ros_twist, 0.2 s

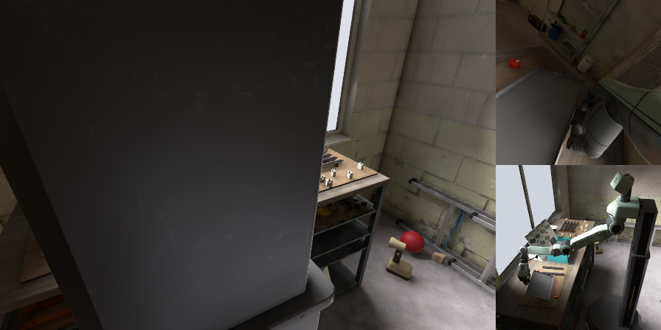R 724 272 95, 0 0 -100, -18 98 0, 16, tips 22 31 129, 24 80 130, 8 54 76, -14 52 68. Base. Camera -314 50 633, 81 -39 -44, -44 -90 -1

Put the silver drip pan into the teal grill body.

twist: {linear: {x: -0.001, y: 0.000, z: 0.029}, angular: {x: 0.00, y: 0.00, z: 0.00}}
gripper: {position: 0.001}
thumb: {thumb_x: 0.000, thumb_y: 0.000, thumb_z: 0.000}
index: {index_x: 0.000, index_y: 0.000, index_z: 0.000}
middle: {middle_x: 0.000, middle_y: 0.000, middle_z: 0.000}
ring: {ring_x: 0.000, ring_y: 0.000, ring_z: 0.000}
cmd_vel: {linear: {x: 0.000, y: 0.000}, angular: {z: 0.00}}
